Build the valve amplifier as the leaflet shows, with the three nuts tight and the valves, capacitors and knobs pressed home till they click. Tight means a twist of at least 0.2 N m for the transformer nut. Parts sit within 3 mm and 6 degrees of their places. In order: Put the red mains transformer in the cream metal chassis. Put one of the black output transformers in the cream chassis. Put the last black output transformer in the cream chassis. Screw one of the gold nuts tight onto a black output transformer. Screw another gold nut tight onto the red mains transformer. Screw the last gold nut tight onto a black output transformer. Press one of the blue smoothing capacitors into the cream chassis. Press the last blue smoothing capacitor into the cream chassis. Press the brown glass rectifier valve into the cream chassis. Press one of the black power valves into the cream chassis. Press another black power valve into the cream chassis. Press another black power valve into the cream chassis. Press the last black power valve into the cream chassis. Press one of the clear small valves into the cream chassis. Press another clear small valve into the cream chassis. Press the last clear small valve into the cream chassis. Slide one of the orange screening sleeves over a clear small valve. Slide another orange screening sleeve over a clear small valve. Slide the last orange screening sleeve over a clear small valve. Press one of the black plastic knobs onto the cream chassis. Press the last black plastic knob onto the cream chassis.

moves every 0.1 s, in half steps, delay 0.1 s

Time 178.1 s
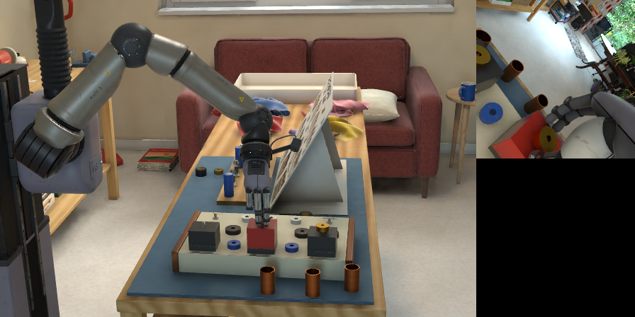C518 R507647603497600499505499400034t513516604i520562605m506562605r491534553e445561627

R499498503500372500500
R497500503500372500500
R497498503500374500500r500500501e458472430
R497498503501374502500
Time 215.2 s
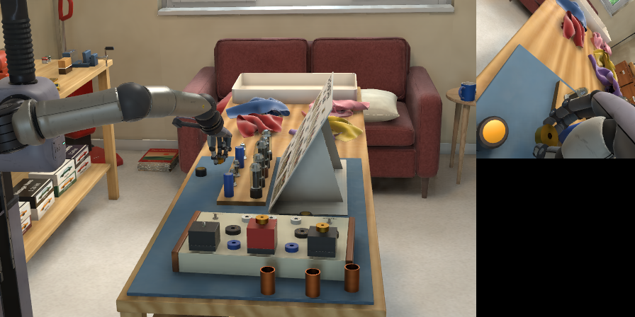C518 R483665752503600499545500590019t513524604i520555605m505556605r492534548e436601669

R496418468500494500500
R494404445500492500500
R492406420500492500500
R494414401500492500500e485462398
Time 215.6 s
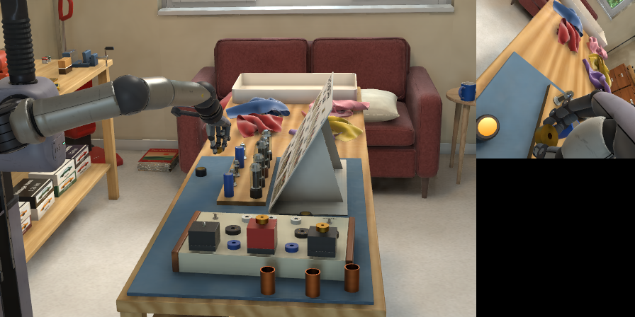C518 R482654748503600499542500591019t513524604i520555605m505556605r492535547e435595663

R493424391500492500500e484476394
R495436384500492500500
R494450380500490500500
R494462374500490500500
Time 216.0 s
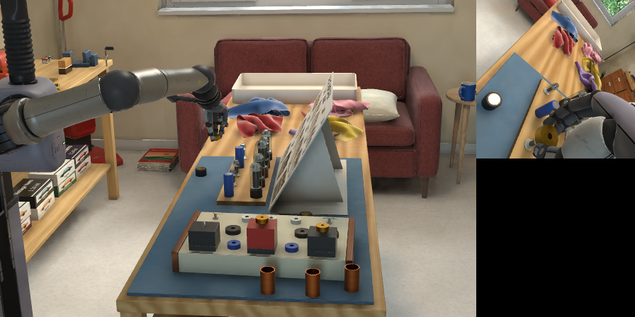C518 R482641730503600499538499592019t513524604i520555605m505556605r492535547e432589646

R493474372498490501500
R494486369498492501500e461518403
R496494368499492503500
R499500370501492502500
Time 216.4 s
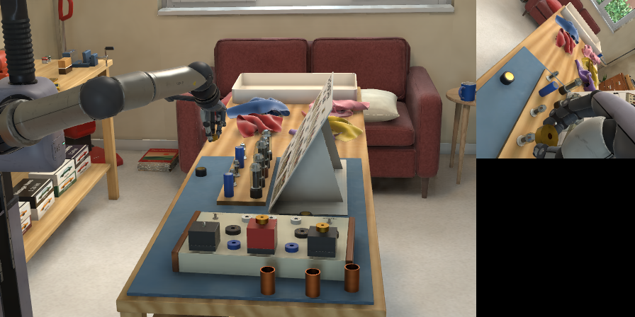C518 R481635708504600499533499594019t513524604i520555605m505556605r492535547e426589628

R498500368500492500500
R494502367498492501500
R494500367498492501500e452524438
R492502370498492501500e454526446
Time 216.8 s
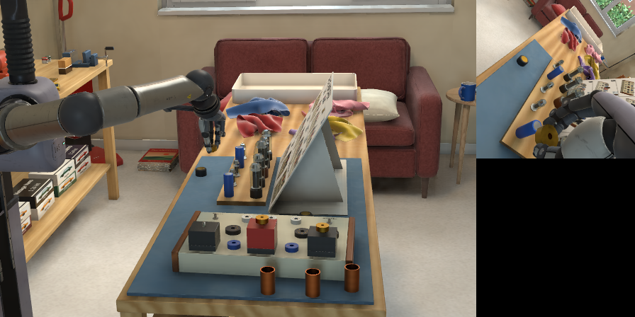C518 R481635685504600500528499596019t513524604i520555605m505556605r492535547e418593614

R495502371500492500500e456528451
R494502369500490500500
R496500368498490501500
R494498369498492501500
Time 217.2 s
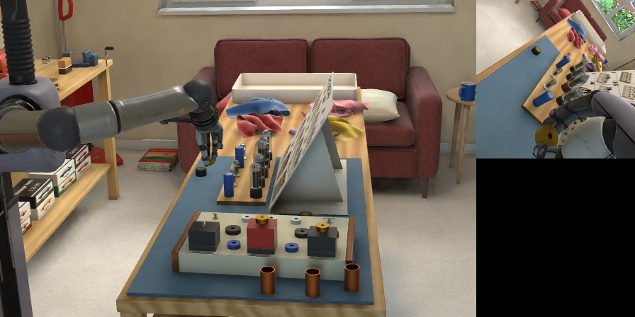C518 R480636661504600500523499597019t513524604i520555605m505556605r492535547e410598605

R495498371498492501500
R495498371500492500500
R495500371500492500500e488514489
R493500372498492501500
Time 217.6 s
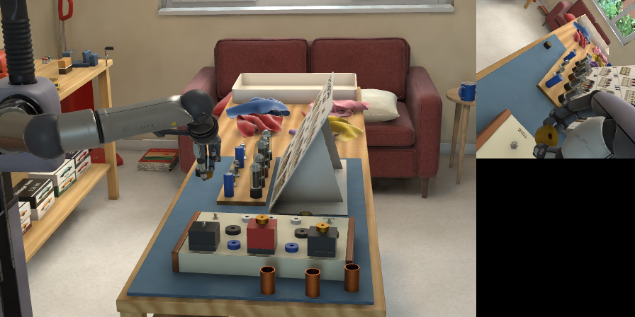C518 R479636638504600500518499598019t513524604i520555605m505556605r492535547e404600601

R492508376498492501500
R494518386498492501500t501517495m499489496r500501500
R497536415498494501500
R499550452
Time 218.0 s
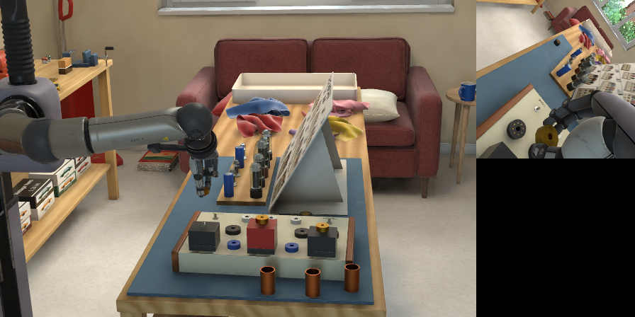C518 R478638616503600501513499599019t513524604i520555605m505556605r492535547e404602600

R500548481
R499530496
hold
hold
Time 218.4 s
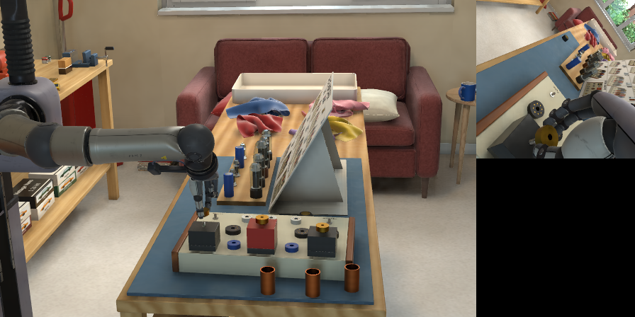C518 R478645610503600500512500599018t513524604i520555605m505555605r492536547e405604600

hold
Rt501516495m500491496
hold
R499500504
R500502506
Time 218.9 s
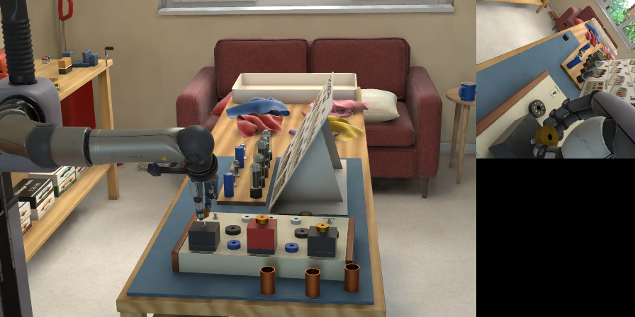C518 R478646610503600500512500599018t513524604i520555605m505555605r492536547e405604600

R500504506
R501504504
hold
hold
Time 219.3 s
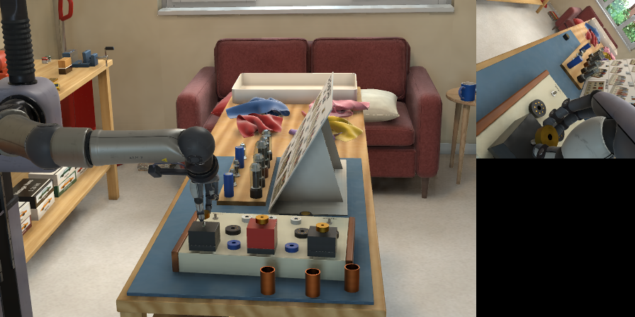C518 R478647610503600500512500599018t513524604i520555605m505555605r492536547e405604600

R499500503
hold
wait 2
R497502503
R496506501t501517494
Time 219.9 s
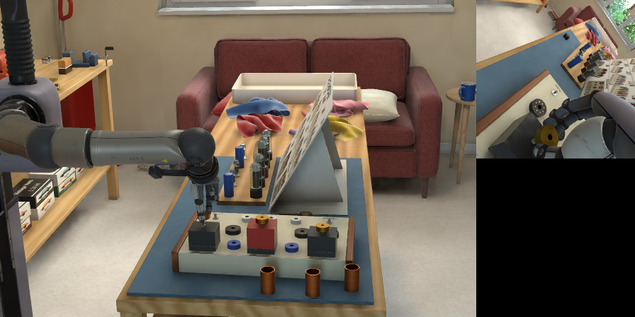C518 R478647610503600500512500599018t513524604i520555605m505555605r492536547e405605600

R496510501
R498510501
hold
R499502503
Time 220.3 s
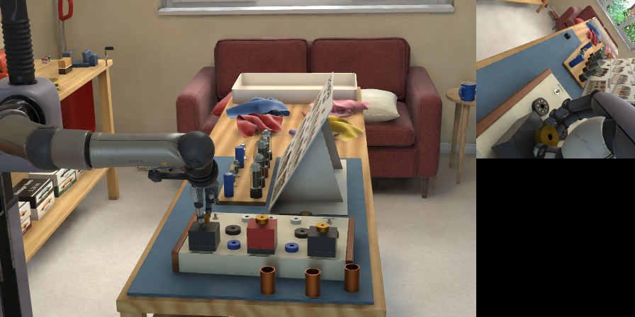C518 R478649610503600500512500599018t513524604i520555605m505555605r492536547e405605600

R499500503
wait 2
R499500503
R499502503
hold
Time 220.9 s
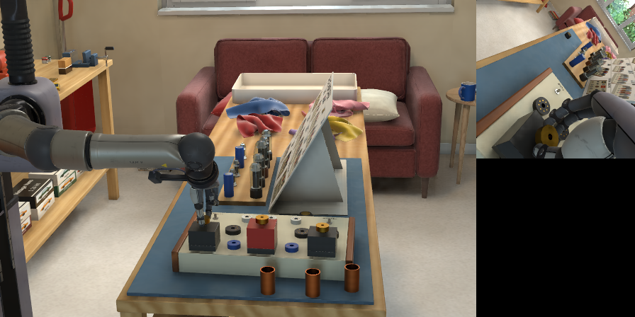C518 R478650610503600500512500599018t513524604i520555605m505555605r492536547e405605600

hold
hold
R498498501500542500500
R500500500500584500500e420508457
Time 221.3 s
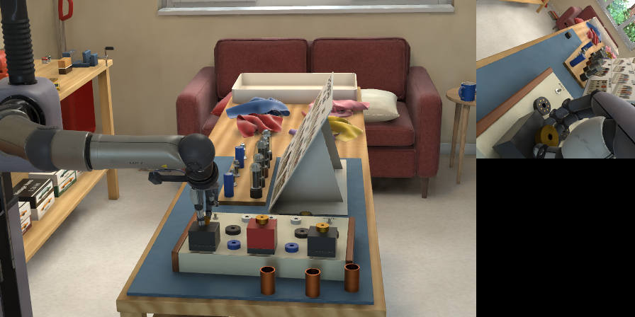C518 R478650610503600500513500599018t513524604i520555605m505555605r492536547e405606600

R498498501500618500500
R500498500499626498500
R501498502501626497500
R500498500501624497500
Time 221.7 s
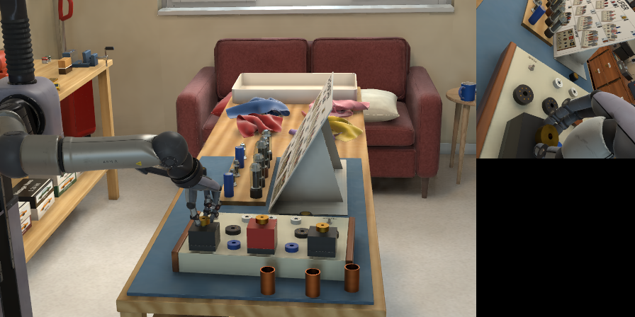C518 R478650609501600497571501571018t513524604i520555605m505556605r492536547e391606593

R500498500501624497500
R500500500501624497500
R500500500499624498500
R502500499499626498500e528492508
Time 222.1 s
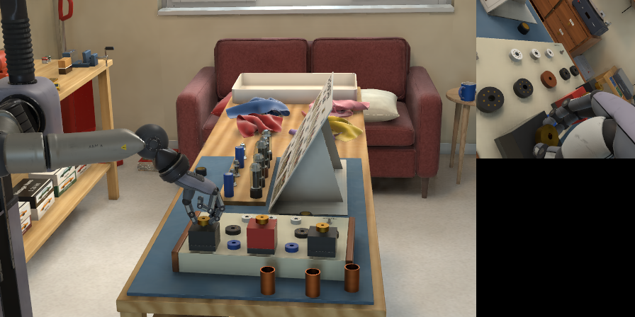C518 R478650609500600497600501505018t513524604i520555605m505556605r492536547e382605590

R502498499499628498500
R502500499499630498500
R500498500499630498500
R499498498500630500500
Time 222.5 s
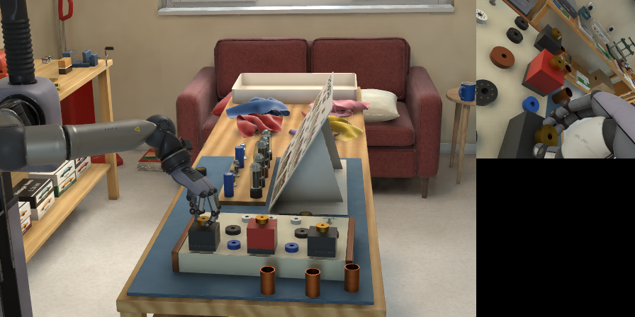C518 R478650609498600498576500435018t513524604i520555605m505555605r492536547e389602593

R499498498500628500500e593480551
R497498499498628501500
R496500501498628501500t500519494i498493498m500491497e588474568
R496500501499630503500e583460580
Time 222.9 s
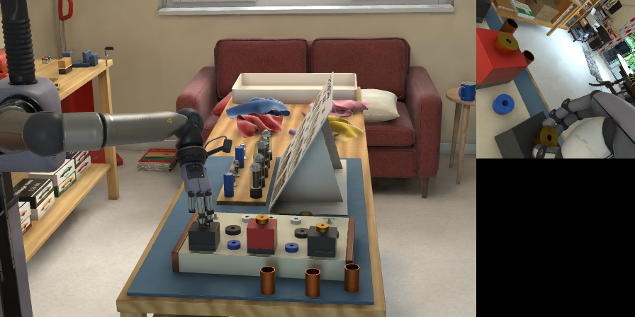C518 R477650609497600500509500400018t513523604i520554605m505554604r492536547e404598601

R496500501501630502500e576452589
R496498501500626500500e570462590
R498498501499594498500
R498498501499552498500
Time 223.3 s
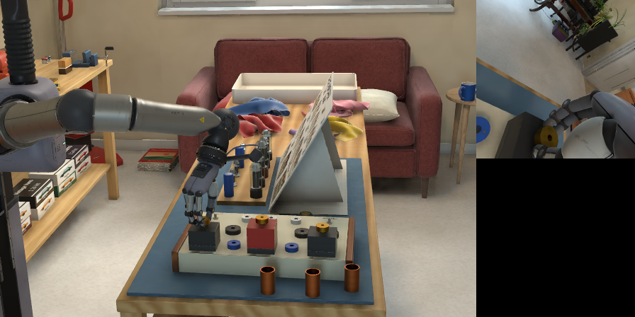C518 R477650609497600502438500421018t512523604i520553605m505554605r492536547e418592615

R496498501
Rt501518495i499495499m500492497
hold
Rt501515496i499496499m500493498
Rt500506498i500498499m500497499e502492506
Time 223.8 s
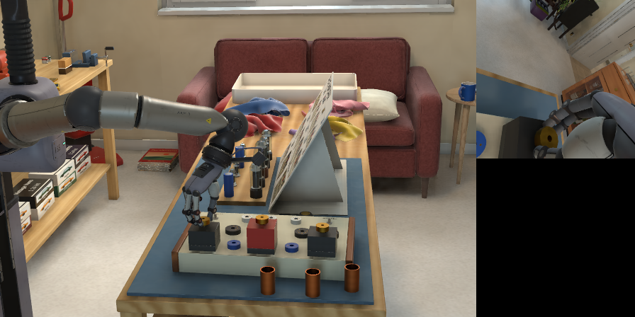C518 R477650609498600502428500431019t511522604i519553605m505554605r492536547e421591619

R497500503502494499500t500499500i500501500m500501500
R499498503502462499500t500498500i500502500m500502500e486462503
R499498503502418499500t500498500i500503500m500503500
R499498503500386500500t500497500i500504500m500504500
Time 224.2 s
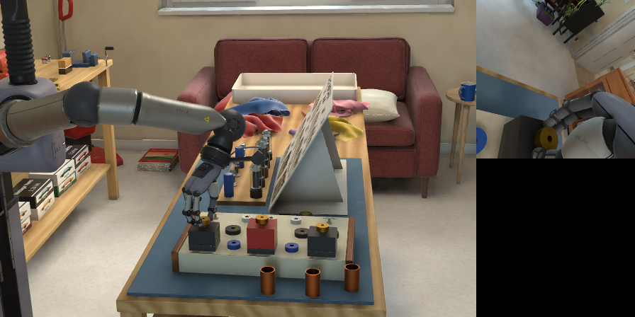C518 R477650609498600502436500423023t512520604i519555605m505556605r492536547e421589620

R497498503500372500500t500496500i500506500m500506500r500499503
R497498503500368500500t501496500r500498505
R499498504500366500500t501498500i500504500r500498506e410488431
R499498504500366500500r500499505
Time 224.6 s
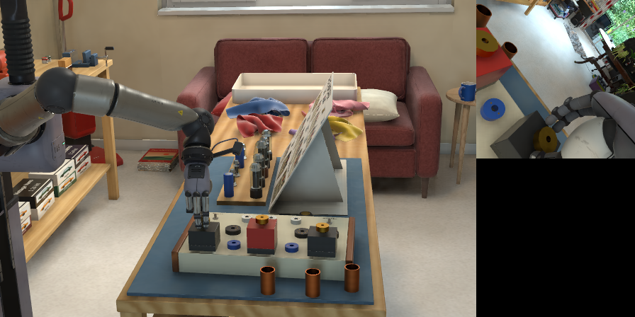C518 R477650608497600500506500400033t512516604i520561605m506562605r492534551e410580613

R499498504500368500500
R499498503500368500500r500500502e403540429
R499498503499368498500
R498498501499374498500
